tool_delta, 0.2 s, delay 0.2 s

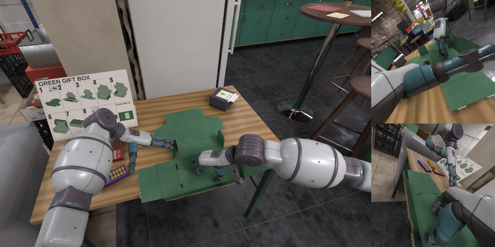R 81 702 442, -4 100 7, -89 -7 44, 56, tips 21 20 153, 30 96 155, 6 96 154. L -188 672 513, 0 100 0, -94 0 -35, 119, tips 155 -3 40, 38 -178 119, 6 -189 126. Base. Camera 1505, -1 68 73, 100 1 0

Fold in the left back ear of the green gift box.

R499500512504505500499t500502501i499500499m500504502 L500462521492500500500t499501499i500500501m501495494 B500500500
